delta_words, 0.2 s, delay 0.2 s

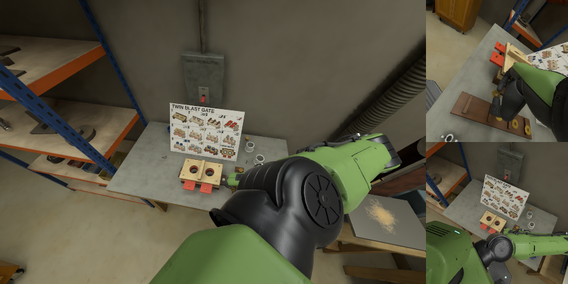R 101 713 265, 0 100 0, -94 0 33, 7, tips 18 31 106, 18 62 108, 7 44 64, -10 42 58. Base. Head -49 52. Camera 767, 0 78 62, 100 0 0

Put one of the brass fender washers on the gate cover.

R left 34 up 29 away 18 tipaway 0 close 7t501505498i501496498m500500500r500500500 B500500500
